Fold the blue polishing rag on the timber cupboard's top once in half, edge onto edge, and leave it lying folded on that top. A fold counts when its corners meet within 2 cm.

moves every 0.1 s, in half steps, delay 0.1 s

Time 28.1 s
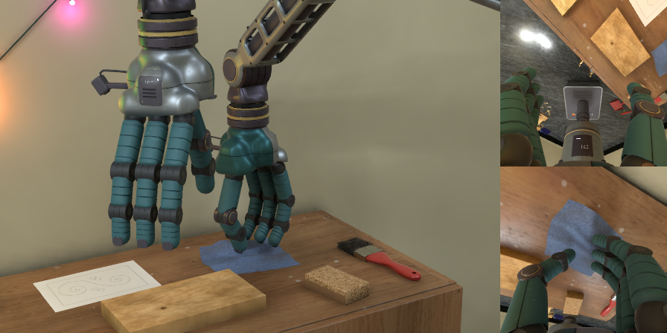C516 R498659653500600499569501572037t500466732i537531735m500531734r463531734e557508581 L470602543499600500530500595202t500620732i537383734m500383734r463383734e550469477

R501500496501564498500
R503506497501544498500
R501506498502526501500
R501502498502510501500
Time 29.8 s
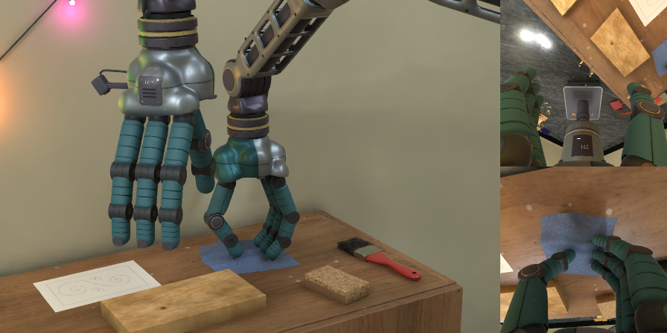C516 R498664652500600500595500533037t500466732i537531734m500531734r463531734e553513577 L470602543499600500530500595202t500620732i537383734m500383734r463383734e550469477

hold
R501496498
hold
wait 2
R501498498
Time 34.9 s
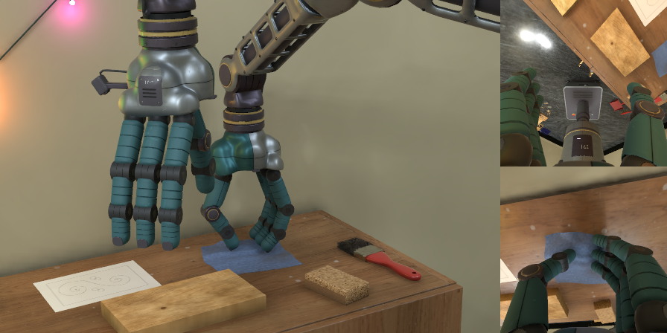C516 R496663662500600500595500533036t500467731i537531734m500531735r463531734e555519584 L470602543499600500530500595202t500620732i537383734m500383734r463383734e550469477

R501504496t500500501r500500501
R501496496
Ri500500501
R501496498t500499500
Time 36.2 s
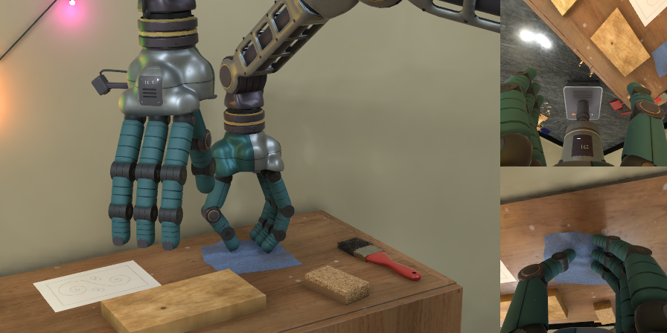C516 R496664662500600500595500533036t500466732i537530735m500531735r463531735e554520584 L470602543499600500530500595202t500620732i537383734m500383734r463383734e550469477

R500500497t500503500i500497500m500497500r500496500
R498500496t500505500i500495500m500495500r500495500
R495500496
R494500495t500502500i500499500m500499500r500499500
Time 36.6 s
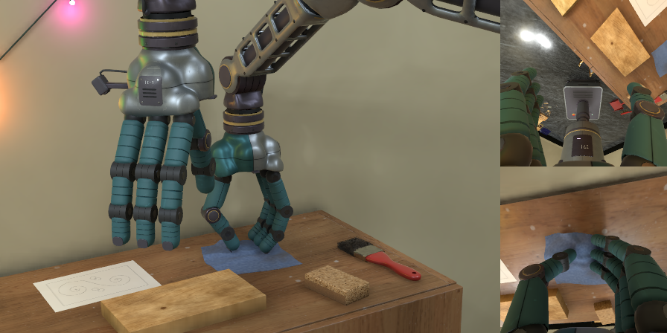C516 R496664662500600500595500533030t500469732i537527734m500528735r463527735e554520584 L470602543499600500530500595202t500620732i537383734m500383734r463383734e550469477

R492500493t500504498i500498499m500498499r500498499
R494498495t500507498i500497499m500496499r500496499
R494498495t500507498i500496499
hold
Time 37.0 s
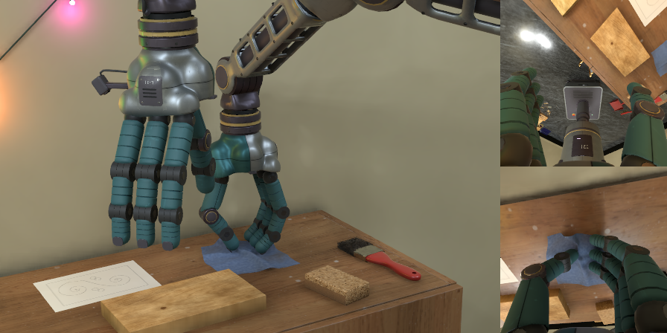C516 R494664662500600500595500533021t500475730i537525734m500524734r463524734e554521584 L470602543499600500530500595202t500620732i537383734m500383734r463383734e550469477

Rt500504499i500498500m500498500r500497500
Rt500502500r500498500
Rt500499500r500499500
Rt500498501
Ri500500501m500501501
Rt500497502i500501501r500501501
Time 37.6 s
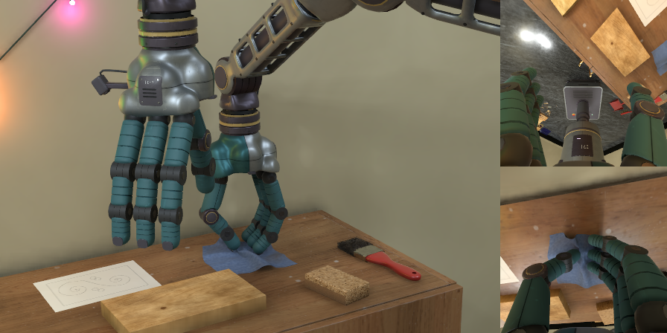C516 R494664662500600500595500533016t500478730i537522733m500522733r463521734e554521584 L470602543499600500530500595202t500620732i537383734m500383734r463383734e550469477

hold
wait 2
R507496498496500510500
R513494501494500519500t500498500i500501500m500501500r500501500
R520494504493500523500t500495500i500504500m500504500r500505500
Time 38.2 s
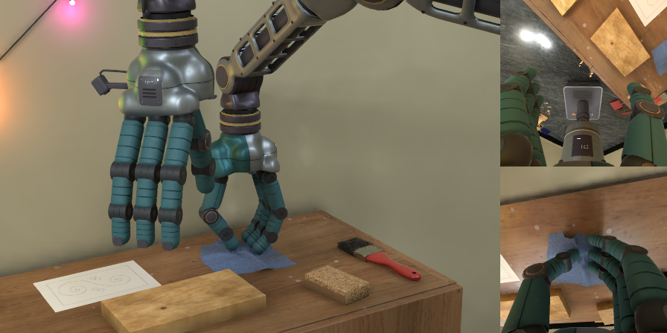C516 R494664661498600499595502533019t500475731i537523734m500523734r463522734e555519585 L470602543500600500530500595202t500620732i537383734m500383734r463383734e550469477

R520492504493500523500t500493501i500507501m500507501r500508501 L503496497
R521492503494500519500t500493501i500508501m500508501r500509501
R521492500495500512500t500495500m500507501r500508501
R525494495m500506501r500507501
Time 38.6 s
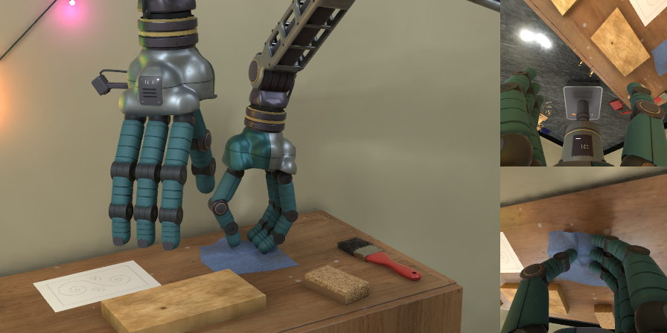C516 R497663662482598495593519533029t500470732i537527734m500527734r463526734e563509592 L470602543500600500530500595202t500620732i537383734m500383734r463383734e550469477

R526496491499502502500i500503500
R529498488i500501500r500504500 L501496496
R532498488m500503500
R535498488
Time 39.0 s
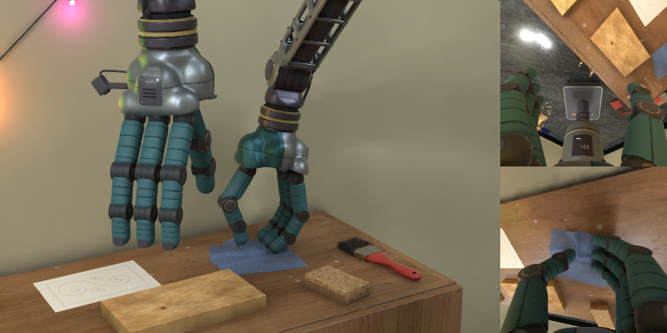C516 R502663661479598494592521532035t500467732i537531734m500531735r463531734e567504594 L470602543500600500530500595202t500620732i537383734m500383734r463383734e550469477

R532498488i500499500 L501498498
R528500490501500496500r500502501
R521500492502500491500r500501501
R509494492503498484500m500501501
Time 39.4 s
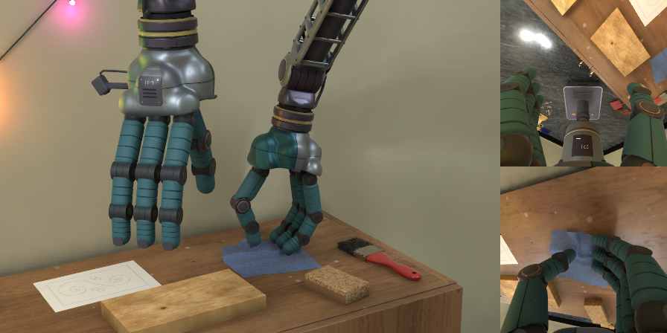C516 R509663659480598494593521532036t500467732i537530734m500532734r463532734e569500594 L470602543500600500530500595202t500620732i537383734m500383734r463383734e550470477

R501486496506500478500r500501501
R492482506507500477500m500499500r500499500
R486482517507500480500m500498500r500498500 L501496496
R486488525506500487500
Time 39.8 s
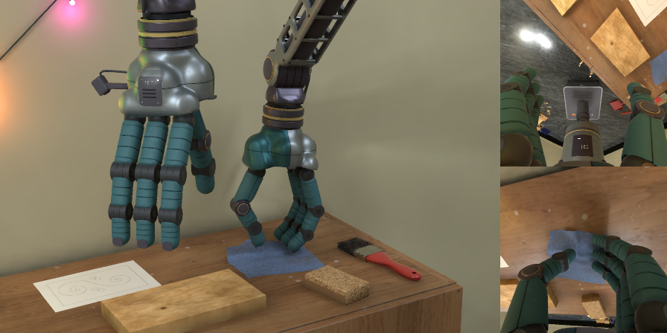C516 R510661660493600497594508532037t500467732i537530734m500533735r463533735e562504587 L470602544499600500530500595202t500620732i537383734m500383734r463383734e550470477

R489496525504498493500m500498500 L503496497
R493498520r500499500
R495500512
R498496506
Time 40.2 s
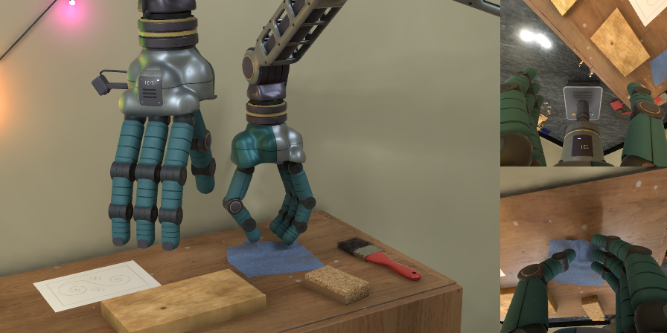C516 R507661665500600499594500533035t500467732i537530734m500531735r463531735e558511586 L470602543499600500530500595202t500620732i537383734m500383734r463383734e550469477

hold
R500494497
hold
R501496498500502500500
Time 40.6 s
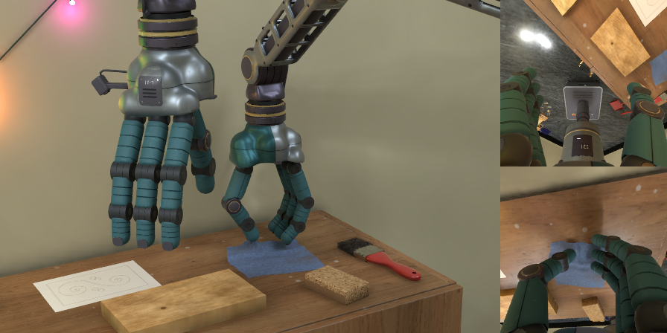C516 R507661666499600500594501533035t500467732i537530734m500530735r463530735e558512586 L470602543499600500530500595202t500620732i537383734m500383734r463383734e550469477

R504496501500504500500
R507498504501508498500
R509498505501510498500
R506500502500508500500
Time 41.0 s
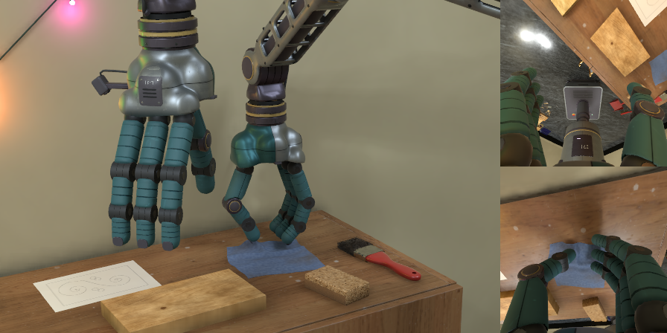C516 R508661667500600500595500530035t500467732i537530734m500530735r463530735e558512586 L470602543499600500530500595202t500620732i537383734m500383734r463383734e550469477

R504504501
R503506500
R501506498
R501506498
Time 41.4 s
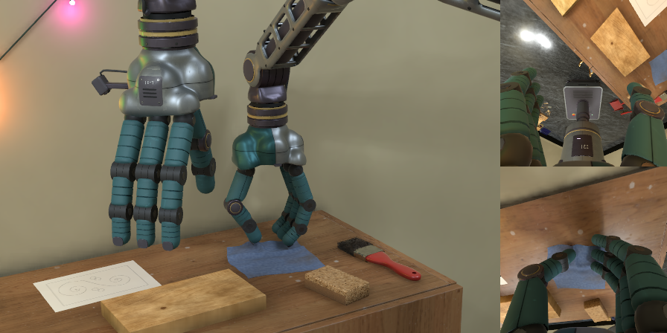C516 R508662667500600500596500526035t500467732i537530734m500530735r463530735e558513587 L470602543499600500530500595202t500620732i537383734m500383734r463383734e550469477

R503504497
R503504497
R501496498
hold
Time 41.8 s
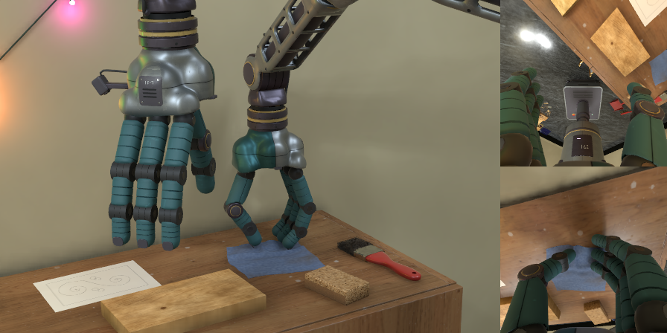C516 R508664667500600500596500526035t500467732i537530734m500530735r463530735e558515587 L470602543499600500530500595202t500620732i537383734m500383734r463383734e550469477

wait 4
R501498496m500501500
R501500496
hold
hold
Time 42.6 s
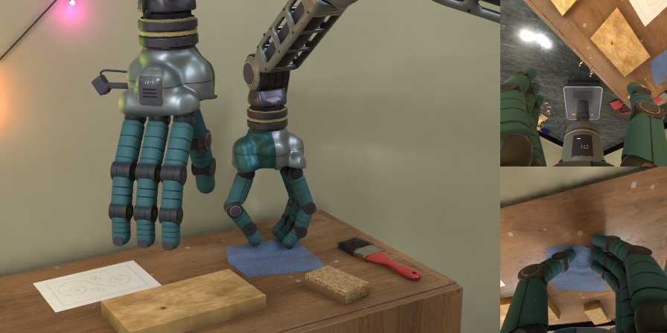C516 R508664667500600500596500526035t500467732i537530734m500530734r463530735e558514587 L470602543499600500530500595202t500620732i537383734m500383734r463383734e550469477

R500500497t500504500i500495500m500495500r500495500
R498500496
R494500495
R492500493t500501500i500499500m500499500r500499500
R494500495t500504499i500498499m500499499r500498499
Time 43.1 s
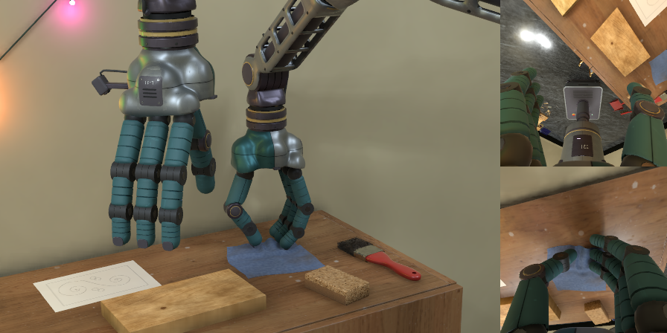C516 R507664667500600500596500526027t500470731i537526734m500526734r463526734e558515587 L470602543499600500530500595202t500620732i537383734m500383734r463383734e550469477

R495500496t500506498i500497499m500497499r500496499
R495498496t500506498
Ri500497500
Rt500503500m500498500
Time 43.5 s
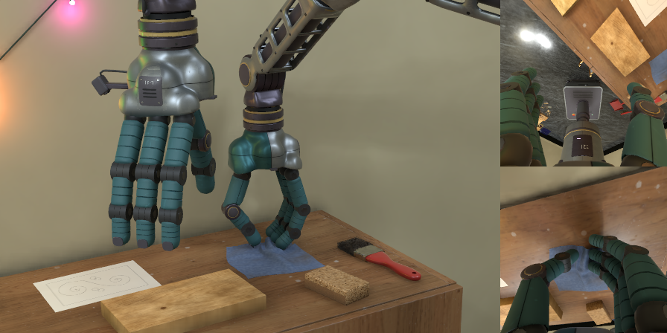C516 R506664667500600500596500526020t500475730i537523734m500524733r463523734e557516587 L470602543499600500530500595202t500620732i537383734m500383734r463383734e550469477

Rr500499500
Rt500501500
R503496497499500504500t500499501
R503494497498498511500t500498501m500500501r500500501
